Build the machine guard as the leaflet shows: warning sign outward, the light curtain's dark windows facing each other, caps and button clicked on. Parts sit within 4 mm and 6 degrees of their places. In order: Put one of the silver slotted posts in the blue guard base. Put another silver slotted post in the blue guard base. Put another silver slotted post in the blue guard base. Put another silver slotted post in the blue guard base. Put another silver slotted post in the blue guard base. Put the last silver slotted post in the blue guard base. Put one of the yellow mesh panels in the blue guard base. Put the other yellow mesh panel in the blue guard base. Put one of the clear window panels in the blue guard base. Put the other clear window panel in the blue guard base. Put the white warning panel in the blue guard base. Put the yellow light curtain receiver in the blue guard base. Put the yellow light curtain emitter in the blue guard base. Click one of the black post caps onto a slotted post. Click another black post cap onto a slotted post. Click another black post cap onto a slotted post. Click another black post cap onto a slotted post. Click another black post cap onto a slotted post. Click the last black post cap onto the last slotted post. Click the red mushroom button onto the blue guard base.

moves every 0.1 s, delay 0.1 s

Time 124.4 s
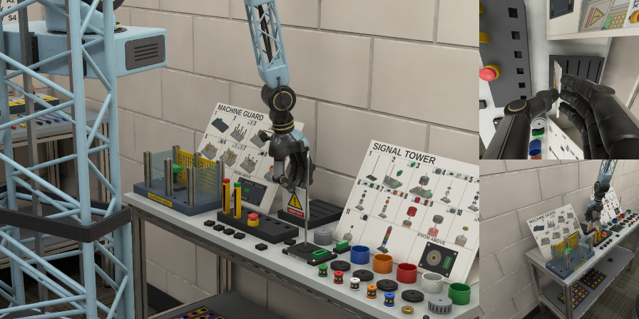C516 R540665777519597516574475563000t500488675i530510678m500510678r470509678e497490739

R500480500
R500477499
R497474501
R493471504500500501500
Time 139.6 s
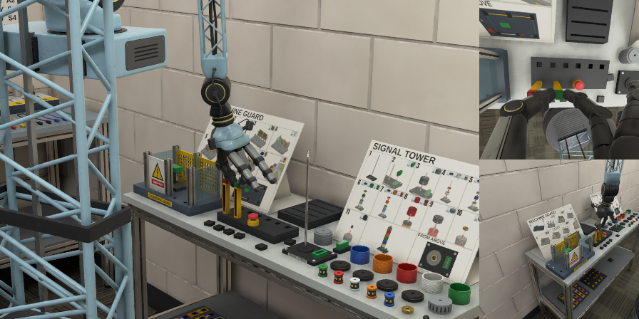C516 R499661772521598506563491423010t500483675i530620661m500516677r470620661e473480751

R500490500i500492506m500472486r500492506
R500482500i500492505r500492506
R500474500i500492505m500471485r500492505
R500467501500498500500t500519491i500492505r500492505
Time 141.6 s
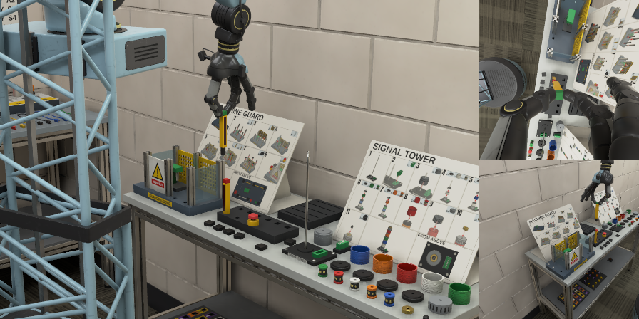C516 R488610784490598519560490579009t500483675i530595676m500516677r470595676e482439722

R484494519500457501500
R484496520500457501500e507515507
R484498520500457501500e505517510
R484499520500457501500e505518512
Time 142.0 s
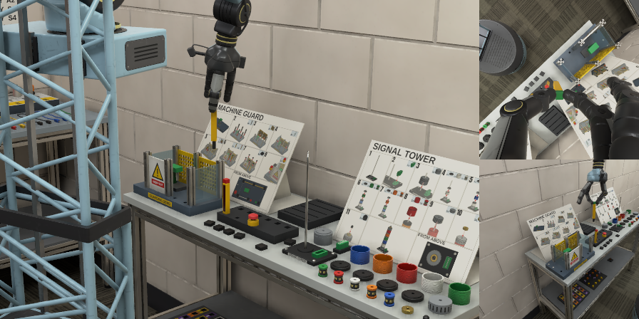C516 R481608792480598509501491600009t500483675i530595676m500516677r470595676e485443723

R484501518500457501500e504520513
R485503517500457501500
R486505516500457501500
R487506515500457500500
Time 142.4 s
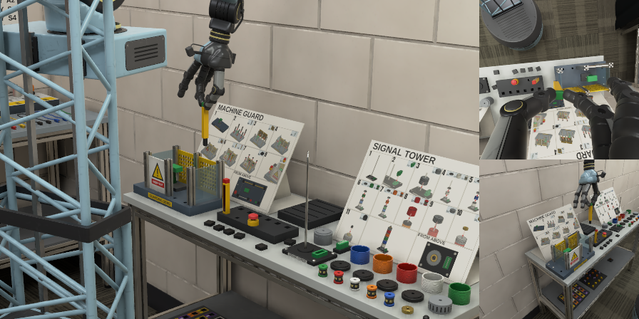C516 R474608800478597494435490575009t500483675i530595676m500516677r470595676e487454730

R488509513500457500500
R488512512500457500500
R489516511500457500500
R491519510501457500500
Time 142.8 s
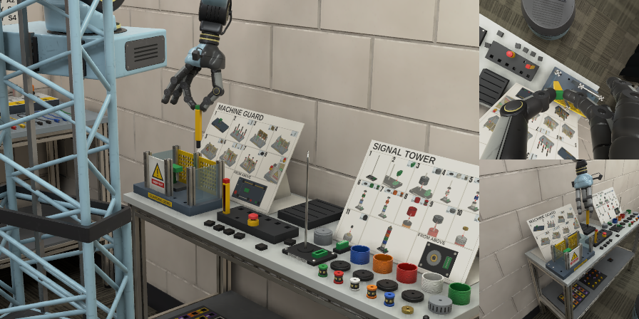C516 R470611804485597483405490530009t500483675i530595676m500516677r470595676e485461736

R491523508501458500500
R493528506500461500500
R494533506500465500500
R494540505500472500500
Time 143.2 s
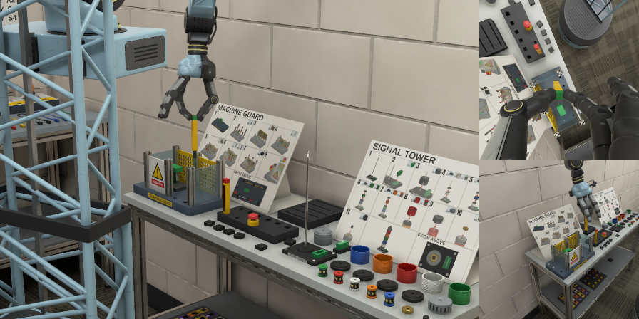C516 R467621808497597477405490470009t500483675i530595676m500516677r470595676e482472743

R496544503501478500500
R497545501501485500500
R498541501501492499500
R499531500501496499500
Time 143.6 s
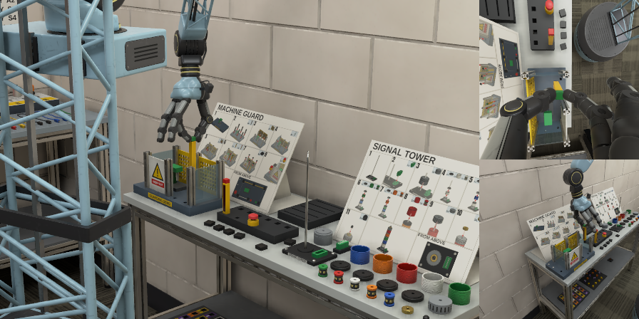C516 R465641810504597477422489438009t500483675i530595676m500516677r470595676e479490751

R500520500
R500509499
hold
hold
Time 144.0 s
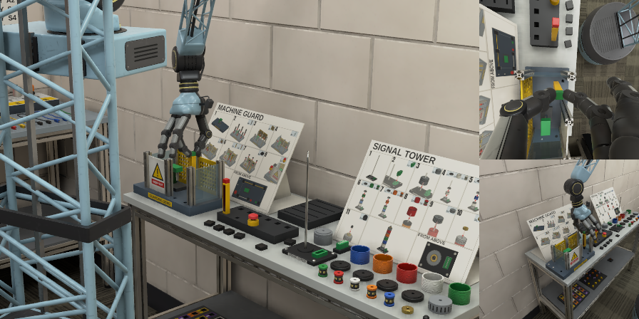C516 R465648810506597478423490437009t500483675i530595676m500516677r470595676e478493752

R498502498
R495506495
R490508490501501500500
R487507487502501500500
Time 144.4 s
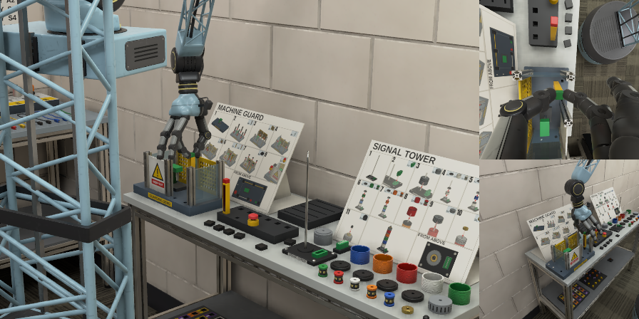C516 R464649809506597478423490437009t500483675i530595676m500516677r470595676e477494752

R489506488
R492507492
R496508497
R499509499
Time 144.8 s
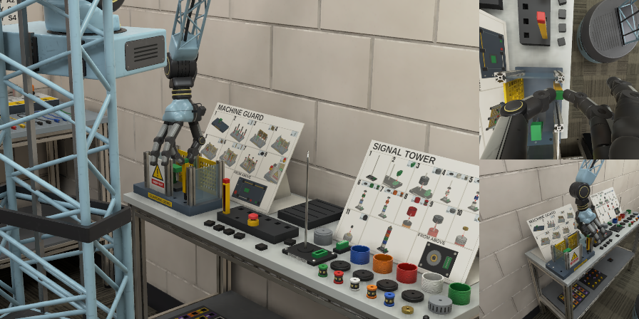C516 R459653804506598480423492437009t500483675i530595676m500516677r470595676e476492753

R501511500
R501513499
R500514500
R500512500
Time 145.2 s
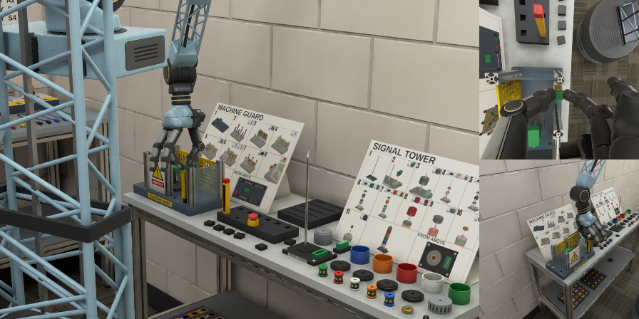C516 R459657804505598480423491437009t500483675i530595676m500516677r470595676e475496754

R500507500
hold
hold
Rt500515494m500476489
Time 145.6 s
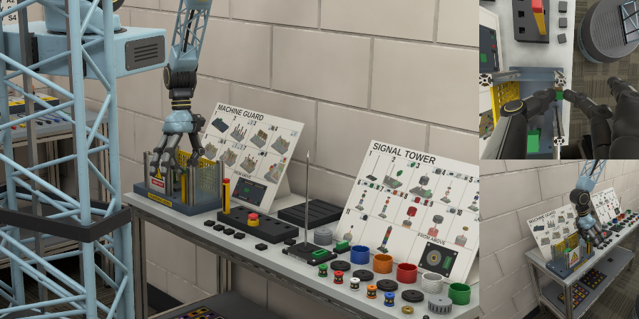C516 R459660804505598480423491437009t500483675i530595676m500516677r470595676e475499754

Rt500505498m500492497
R500500499t500499500m500500501
Rm500501500
R500500500t500499500
R500499500m500500499
R500496500t500497500i500502499m500502500r500502499
R500492500t500496500m500503500
